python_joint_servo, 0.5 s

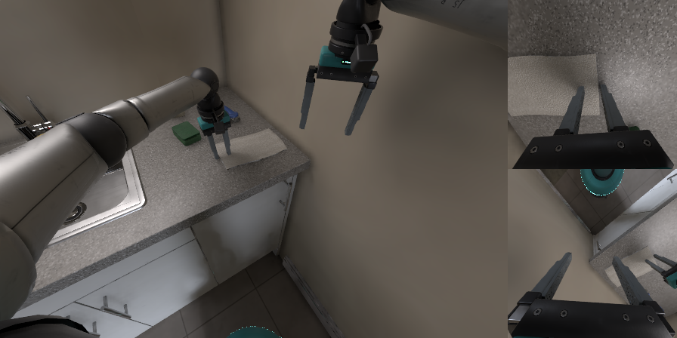R joints 101 20 -88 78 -81 98 -122, 461 -40 1121, 0 0 -100, 0 100 0, 80. L joints 67 33 -64 59 70 -87 61, 530 233 924, 4 -6 -100, -65 76 -7, 30. Torso joints 311. Camera 87 19 1360, 67 16 -73, 24 -97 0
right.servo_j([1.766, 0.349, -1.538, 1.354, -1.412, 1.707, -2.122])
right.gripper.move(0.080)
left.servo_j([1.165, 0.582, -1.125, 1.021, 1.216, -1.513, 1.069])
left.gripper.move(0.030)
torso.move(0.311)

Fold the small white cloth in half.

left.servo_j([1.165, 0.581, -1.122, 1.021, 1.213, -1.516, 1.069])
